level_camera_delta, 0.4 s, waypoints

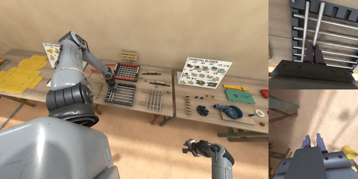R 414 835 -39, 0 100 0, 37 -1 -93, 24. L -212 838 466, 0 100 1, 98 0 -18, 9. Base. Head 68 60. Camera 1709, 0 87 50, 100 0 0

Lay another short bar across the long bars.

R500500500 L501507499500499501491 B500500500
